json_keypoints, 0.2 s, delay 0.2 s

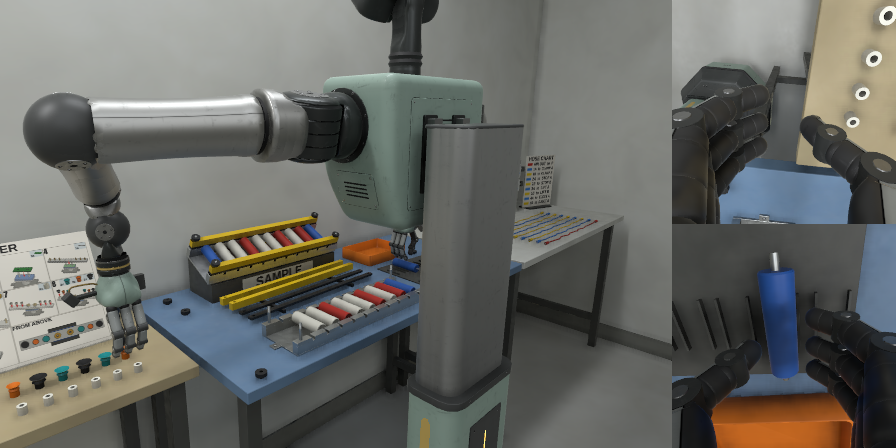R 482 -583 72, 0 -5 -100, 5 100 -5, 33, tips 0 -27 145, 23 25 147, 0 24 147, -23 24 147. L 366 471 130, -6 -1 -100, 100 0 -6, 24, tips 0 22 145, 23 -20 147, 0 -20 147, -23 -20 147. Base. Camera -538 745 579, 70 -67 -23, -69 -73 0
{"right": {"points": [481.8, -576.6, 191.4, 480.2, -609.7, 73.0, 482.9, -556.6, 70.1], "thumb": [0.0, -26.6, 144.7], "index": [23.0, 24.6, 146.9], "middle": [0.0, 24.4, 146.7], "ring": [-23.0, 24.3, 146.9]}, "left": {"points": [373.7, 471.8, 249.7, 388.2, 471.2, 128.6, 344.5, 471.1, 131.2], "thumb": [0.0, 21.6, 144.7], "index": [23.0, -20.0, 146.5], "middle": [0.0, -20.0, 146.5], "ring": [-23.0, -20.0, 146.5]}, "base": [0.0, 0.0, 0.000]}

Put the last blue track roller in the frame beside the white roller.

{"right": {"points": [482.0, -575.6, 188.9, 480.4, -608.7, 70.5, 483.1, -555.6, 67.6], "thumb": [0.0, -26.4, 144.7], "index": [23.0, 24.5, 147.0], "middle": [0.0, 24.5, 146.6], "ring": [-23.0, 24.4, 146.8]}, "left": {"points": [373.5, 471.8, 249.7, 388.3, 471.1, 128.6, 343.9, 471.1, 131.3], "thumb": [0.0, 22.0, 144.8], "index": [23.0, -20.3, 146.6], "middle": [0.0, -20.3, 146.6], "ring": [-23.0, -20.3, 146.6]}, "base": [0.0, -0.1, 0.000]}
